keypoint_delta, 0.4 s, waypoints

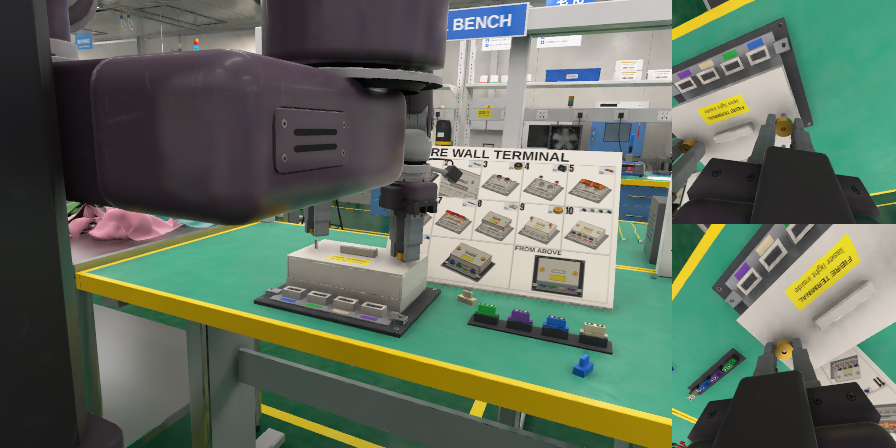R 123 212 782, 0 100 0, -53 0 85, 25. L -33 192 864, -1 100 0, -53 0 85, 24. Base. Camera 308, 0 21 98, 100 -2 0

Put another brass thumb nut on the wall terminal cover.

R499501500496500508506500492 L500504500506500492495500508 B500500500
